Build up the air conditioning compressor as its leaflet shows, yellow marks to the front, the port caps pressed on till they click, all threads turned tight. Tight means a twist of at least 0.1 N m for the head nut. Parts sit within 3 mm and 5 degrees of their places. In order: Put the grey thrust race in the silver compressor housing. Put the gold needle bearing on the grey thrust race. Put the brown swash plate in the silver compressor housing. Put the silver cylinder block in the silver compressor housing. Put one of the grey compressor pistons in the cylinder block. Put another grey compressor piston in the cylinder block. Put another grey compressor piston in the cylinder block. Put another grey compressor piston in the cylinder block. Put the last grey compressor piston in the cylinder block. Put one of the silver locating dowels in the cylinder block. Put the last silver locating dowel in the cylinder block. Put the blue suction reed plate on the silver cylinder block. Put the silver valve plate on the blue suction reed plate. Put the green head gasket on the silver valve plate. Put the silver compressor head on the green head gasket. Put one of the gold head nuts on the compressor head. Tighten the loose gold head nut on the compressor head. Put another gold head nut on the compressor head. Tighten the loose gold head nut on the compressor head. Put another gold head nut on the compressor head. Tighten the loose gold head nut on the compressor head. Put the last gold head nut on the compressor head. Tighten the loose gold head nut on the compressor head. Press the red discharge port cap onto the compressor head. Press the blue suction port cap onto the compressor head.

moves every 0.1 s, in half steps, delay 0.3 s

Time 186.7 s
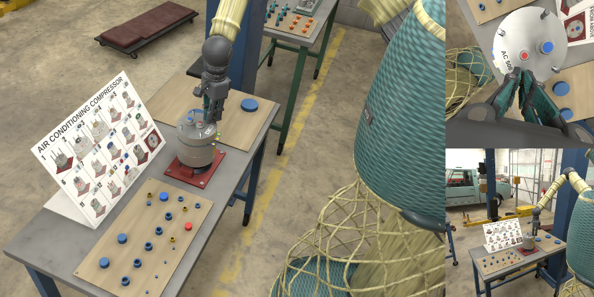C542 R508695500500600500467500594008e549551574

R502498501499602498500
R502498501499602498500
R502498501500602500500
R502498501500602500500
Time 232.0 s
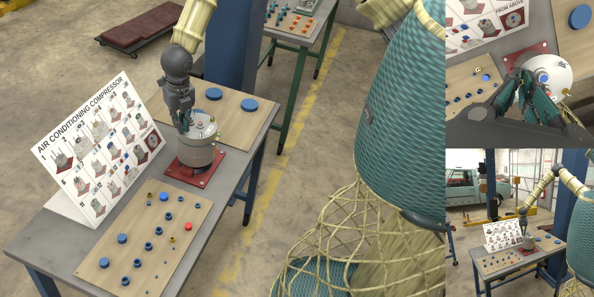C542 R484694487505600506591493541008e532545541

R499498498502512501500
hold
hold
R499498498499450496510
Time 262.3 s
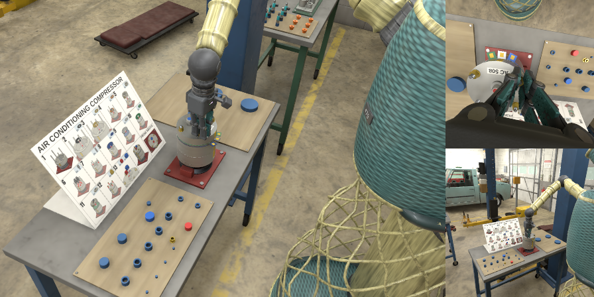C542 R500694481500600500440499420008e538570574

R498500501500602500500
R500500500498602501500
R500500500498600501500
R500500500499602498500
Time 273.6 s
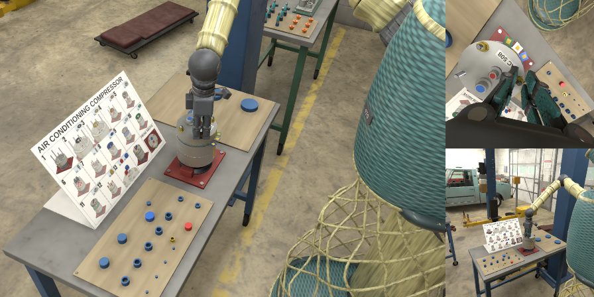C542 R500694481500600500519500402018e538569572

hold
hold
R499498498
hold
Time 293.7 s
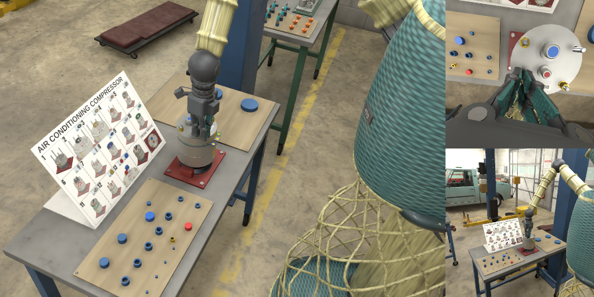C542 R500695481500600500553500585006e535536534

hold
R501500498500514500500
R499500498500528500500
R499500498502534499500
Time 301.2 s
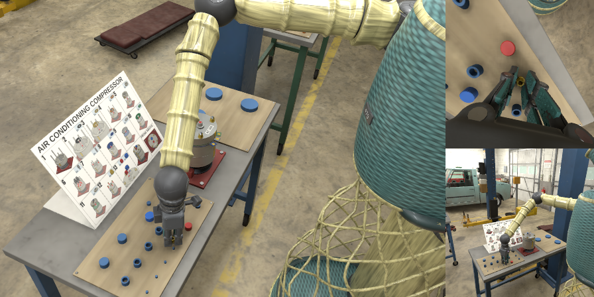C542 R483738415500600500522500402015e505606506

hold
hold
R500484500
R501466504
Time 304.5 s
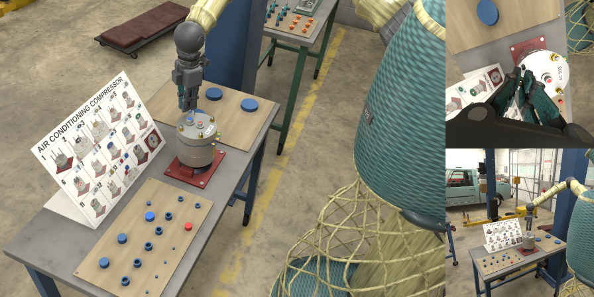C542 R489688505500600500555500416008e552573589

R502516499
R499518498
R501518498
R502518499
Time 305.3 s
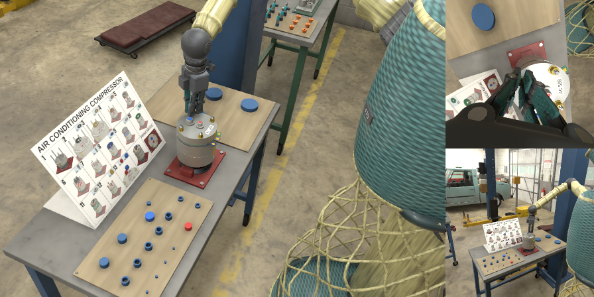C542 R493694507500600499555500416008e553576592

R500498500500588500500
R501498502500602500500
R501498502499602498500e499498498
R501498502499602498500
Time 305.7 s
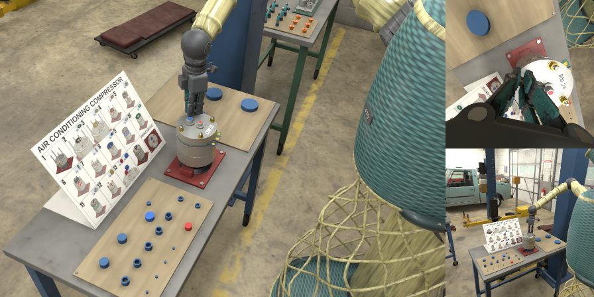C542 R493694507500600500534500406008e553576592

R501498502498604501500
R501498502498604501500
R501498502499602498500
R501498502499602498500
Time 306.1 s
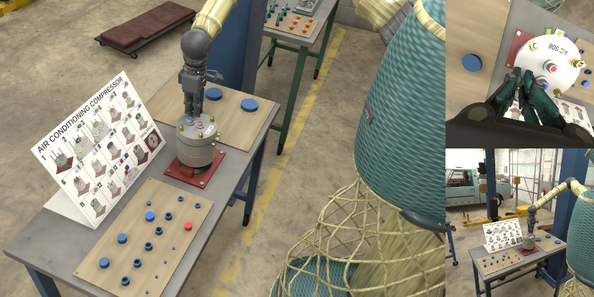C542 R493694507500600500459500409008e552574591

R501498502500604500500e499494496
R501498502500604500500
R501498502500604500500
R501498502498604501500
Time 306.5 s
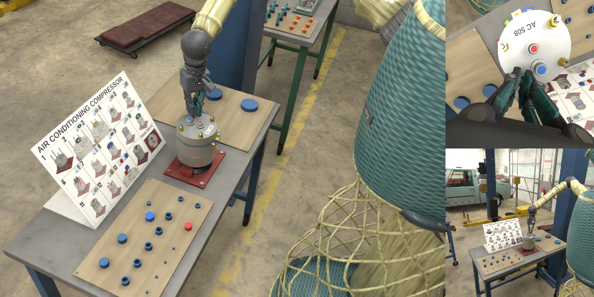C542 R493695507500600500407500464008e552572589

R501498502498604501500
R501498502498604499500
R501498502499602498500
R501498502500602500500e490460470
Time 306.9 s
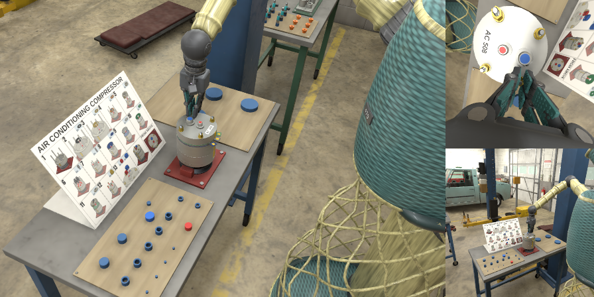C542 R493695507500600500409500541008e551570588

R501498502500602500500
R501498502501604498500
R501498502499604498500
R501498502500602500500
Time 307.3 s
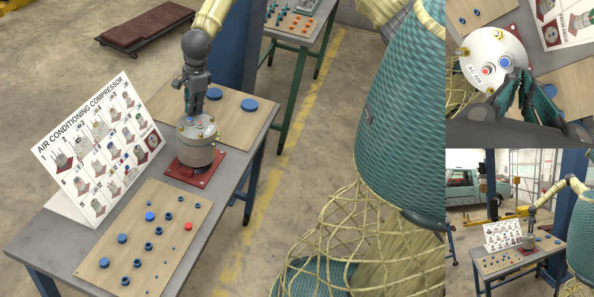C542 R493695507500600500473500596008e550564584

R501498502500602500500
R501498502499602498500
R501498502499602498500
R501498502500602500500
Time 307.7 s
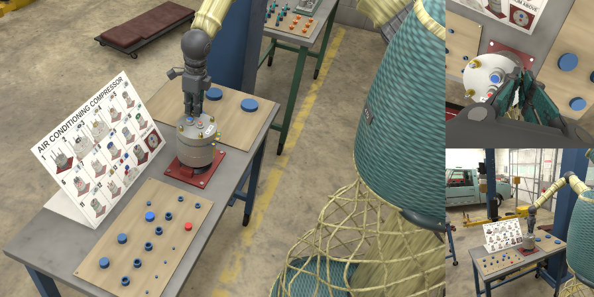C542 R493695507500600500540500592008e549561581

R501498502500602500500
R501498502499604498500
R501498502499584498500
R501498502500542500500
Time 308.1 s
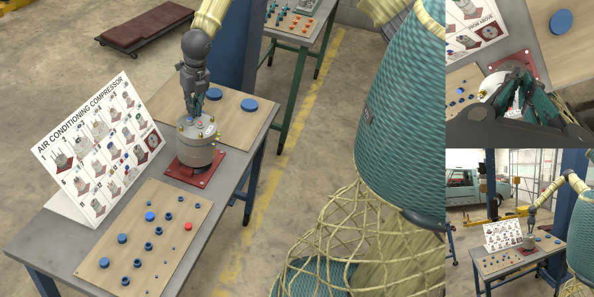C542 R493695507500600500596500528008e548555576

hold
hold
R500500500500500500500
hold
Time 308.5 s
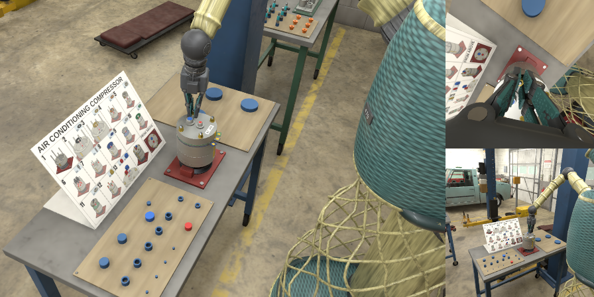C542 R493695507500600499599500490008e547552573

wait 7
R500498500501458502510
R501496502499418502500
R501496502497404503500
R502498501497404505500
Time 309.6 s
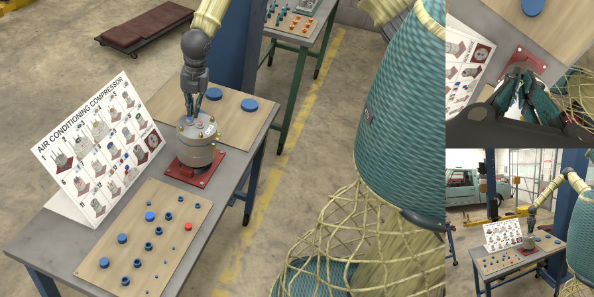C542 R493695507500600500600500494008e547553574

R502500499497404505500
R499498498497402505500
R500498500498404507500
R500498500498404507500
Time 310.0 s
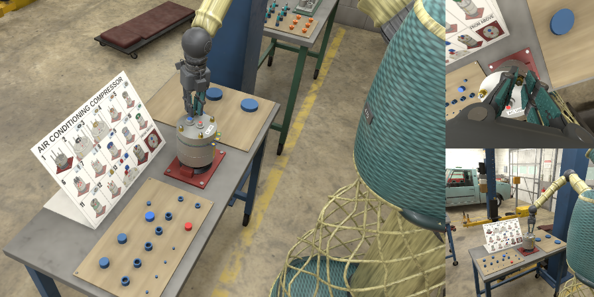C542 R493694508499600497584502554018e550557580

R500498500498404507500
R499498498498404509500e518540537
R502500499501402510500
R502500499501400510500
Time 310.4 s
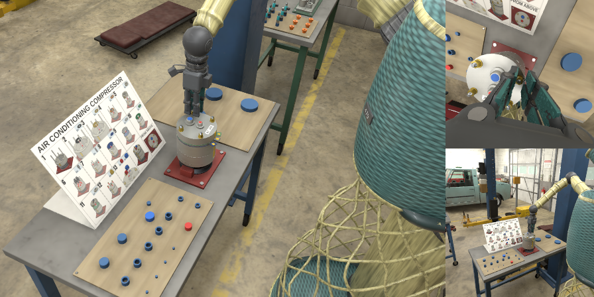C542 R493694508499600494524506597018e553563586

R499498498502398508500
R499500498504400507500
R499500498503400510500
R500500500503400510500
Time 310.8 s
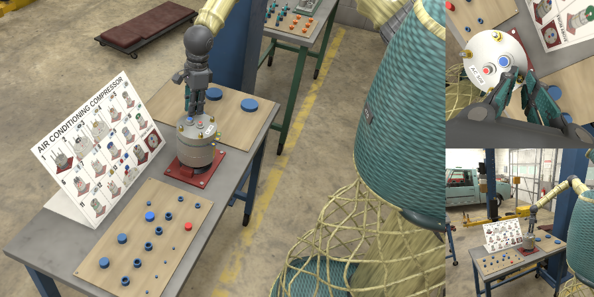C542 R493694508498600491451506587018e555569591

R502500499503400510500
R501500498503400510500
R499500498503400510500e505518511
R499500498503400510500
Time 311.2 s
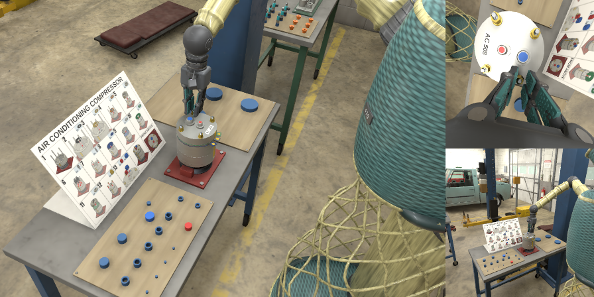C542 R493694508498600492404500527018e556572593

R500500500503400510500
R500498500505400509500
R502498499505400509500
R501500498502400508500
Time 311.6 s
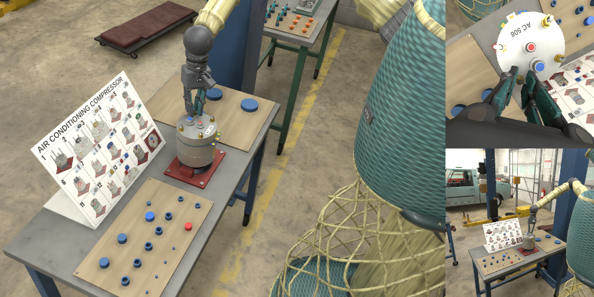C542 R493694508498600491412494453018e557575595

R501500498502400508500
R500500500503400510500
R500500500503400510500
R499498498503408510500
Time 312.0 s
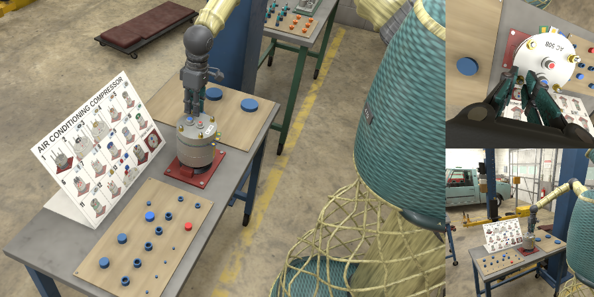C542 R493694508498600491471491405018e557577596

R499498498502442506500e501510504
hold
hold
hold
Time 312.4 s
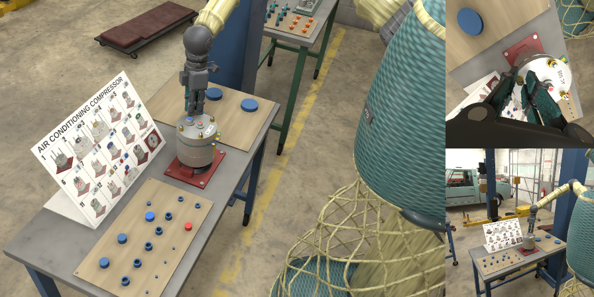C542 R493694508498600491544493411018e558578596

hold
hold
R501500498
R501500496
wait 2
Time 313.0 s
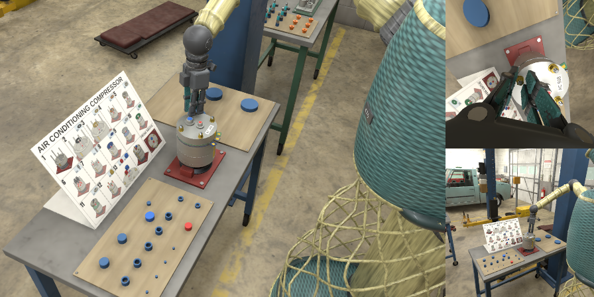C542 R493694508498600491552493415018e558579597

R502498499
R502498499500506500482
R500500500499542496500
R500500500498582492500
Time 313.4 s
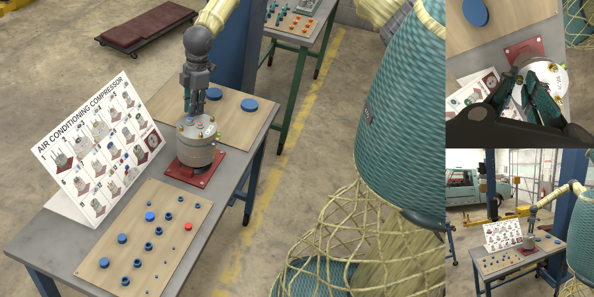C542 R493694507498600491552493415018e558579597

R502500499499598490500
R502500499497602490500
R502500499497604490500
R502500499497602490500e499496498
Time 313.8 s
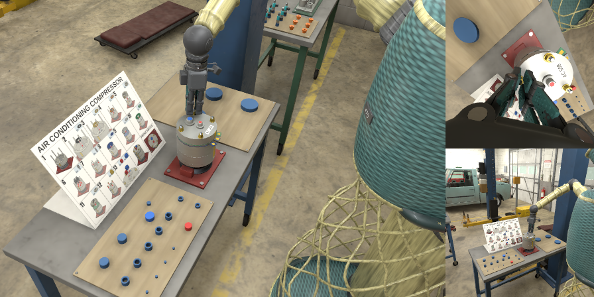C542 R493694507498600492503492400008e557578596

R502500499497600490500
R502500499495602491500
R502500499495602491500
R502500499497600490500
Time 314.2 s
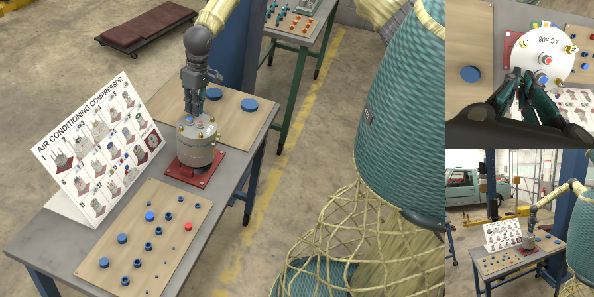C542 R493694507498600492431493428008e557576595

R502498499497600488500
R502498499495602491500
R502498499497602490500
R502498499497600490500
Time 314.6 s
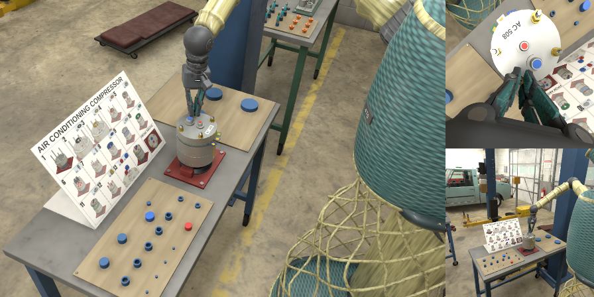C542 R493694507498600492401497487008e556574594

R502498499497600490500e499492496
R502498499497600490500e494476485
R502498499495602491500e490452470
R502498499497602490500
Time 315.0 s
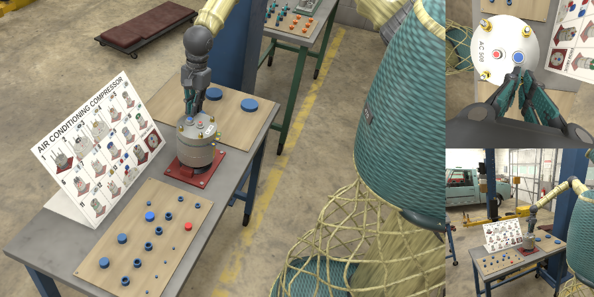C542 R493694507498600492421503561008e556571592

R502498499499602490500
R502498499497602490500
R502498499495602491500
R502498499495600491500
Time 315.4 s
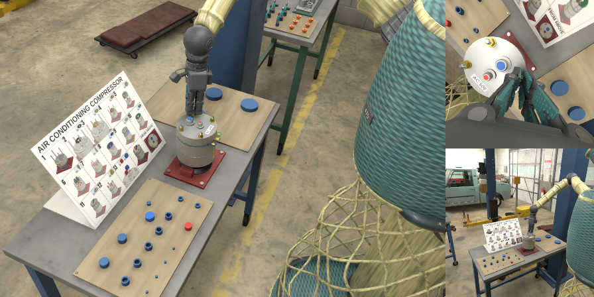C542 R493694507498600492486508599008e554564588

R502498499497600490500
R502498499497602490500
R502498499497602488500
R500498500497602488500
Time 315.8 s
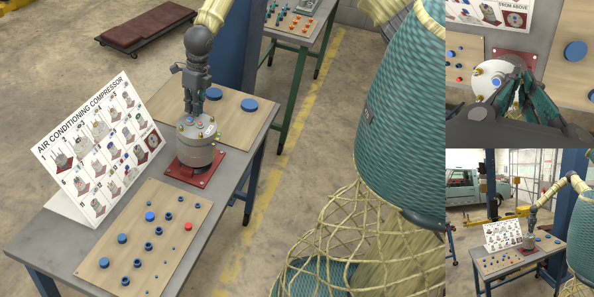C542 R493694507497600491560508580008e553559584

R500498500497604490500
R500498500498580494500
R500498500499538496500
R500498500499510498500
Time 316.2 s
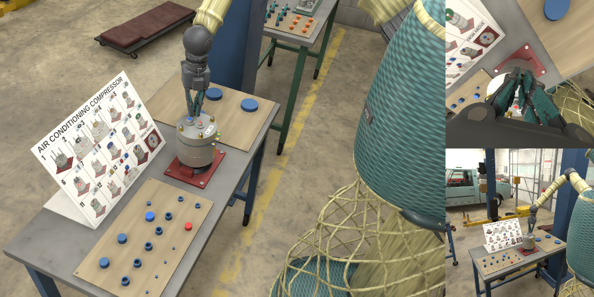C542 R493694507498600491599503513008e551553578

hold
hold
R502498499501454504510
R502498499504410507509
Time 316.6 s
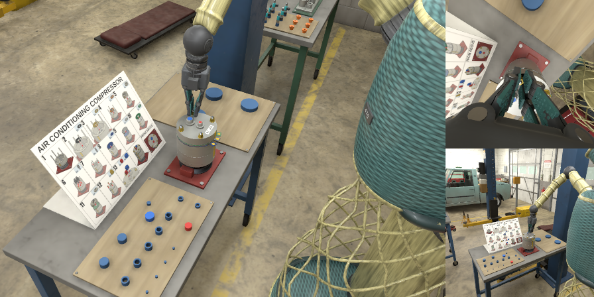C542 R493694507498600491599501486008e550550574

R502498499503396510500
R502498499503394510500
R502498499503396510500
R502498499503398510500
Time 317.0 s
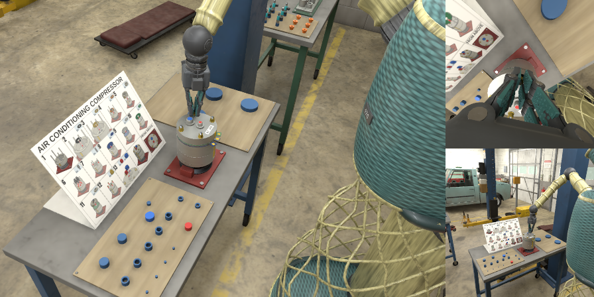C542 R493694507499600492596504529008e550553577

R501500498503398510500
R499500498503400510500
R499500498503400510500
R499500498502400508500e510536528
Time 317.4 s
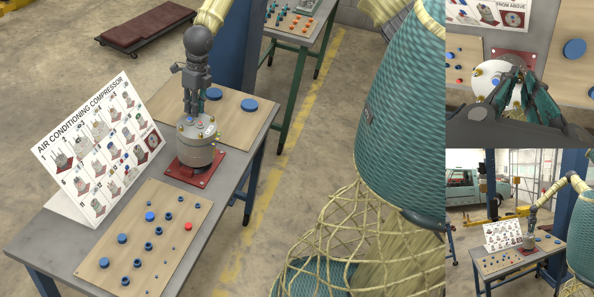C542 R493694507498600492537508592017e553560584

R502500499502402508500
R500500500503400510500
R500500500503400510500
R499498498503402510500
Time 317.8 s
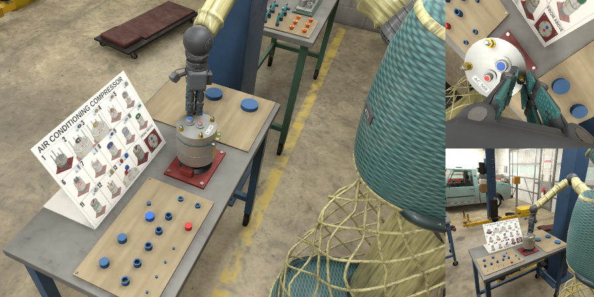C542 R493694507498600492471507596017e554565588

R501498498503400510500
R502500499504400507500
R500500500504400507500
R499500498503400510500
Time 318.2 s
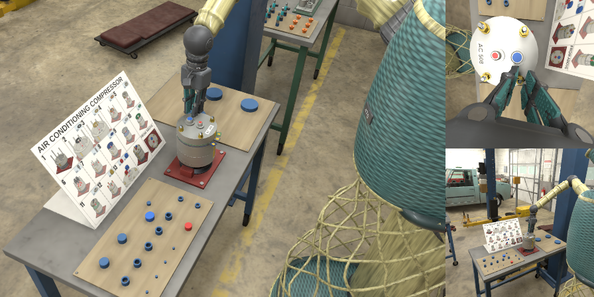C542 R493694507498600492413502549017e555569591

R499500498503400510500
R502500499503402510500e505518509
R502500499503400510500
R499500498502400508500
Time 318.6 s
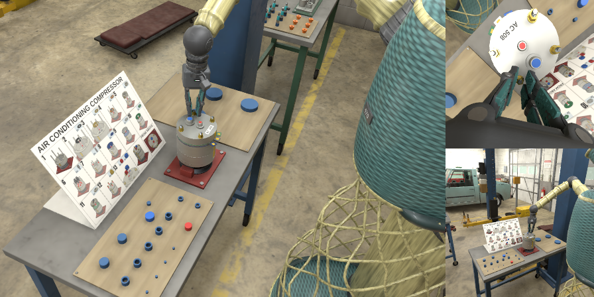C542 R493694507498600492406495465017e556572593

R499498498504400507500
R499498498505400509500
R499498498503400510500
R502500499503400510500
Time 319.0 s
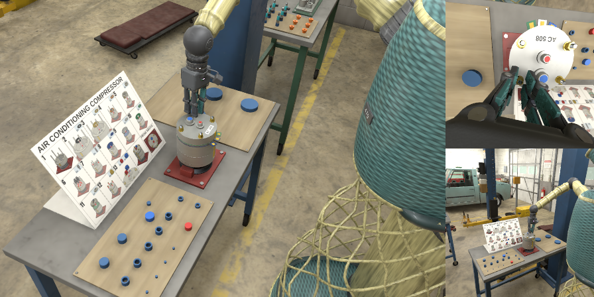C542 R493694507498600492457492410017e556575594

R502500499503400510500
R500500500502426506500
R499500498501468502500
hold
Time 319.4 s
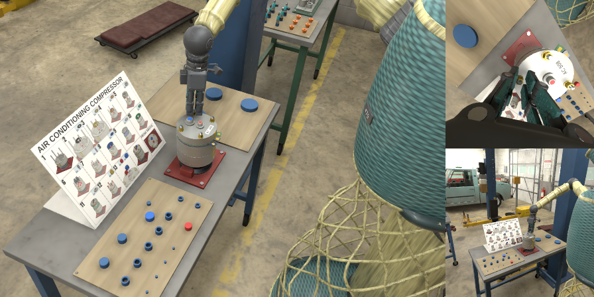C542 R493694507498600492523493403017e557576595

hold
R500498500500508500483
R500500500499542496500
R502500499498580492500e500498500
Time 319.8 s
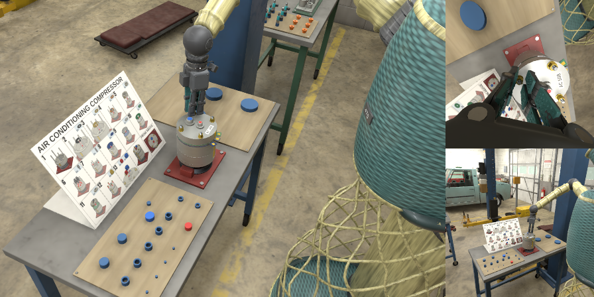C542 R493694507498600491545493411017e557577596

R504500499497600490500
R502500499497602490500
R502500499497602490500
R502500499497600490500
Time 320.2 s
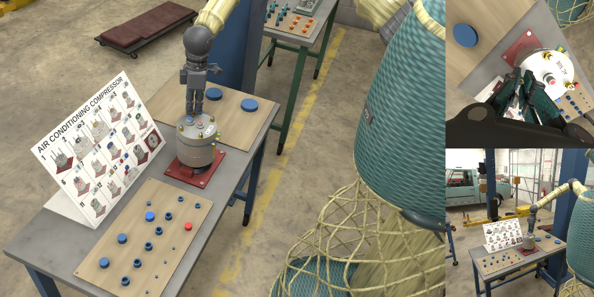C542 R493694507498600492505492400009e557577595

R502500499497600490500
R502500499495602491500e499496496
R502502499495602491500
R502502499495600491500
